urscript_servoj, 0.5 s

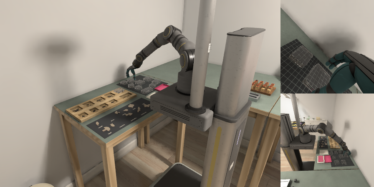R joints 35 65 29 72 -51 14 18, 643 -137 38, 2 -2 -100, 100 -4 2, 64, tips 12 1 104, 17 78 105, 3 77 105. Torso joints 594. Base. Camera -387 836 584, 62 -65 -44, -73 -69 -2
servoj([0.6127, 1.1426, 0.5126, 1.2613, -0.8865, 0.2362, 0.3157])
rq_move(52)
set_thumb([0.012, 0.001, 0.104])
set_index([0.017, 0.078, 0.105])
set_middle([0.003, 0.077, 0.105])
set_torso([0.594])
set_base([0.000, 0.000, 0.0000])

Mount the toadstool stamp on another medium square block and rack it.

servoj([0.5908, 1.1736, 0.4763, 1.2446, -0.8900, 0.2050, 0.3352])
rq_move(50)
set_thumb([0.012, 0.000, 0.104])
set_middle([0.003, 0.078, 0.105])
set_base([0.000, 0.000, 0.0001])
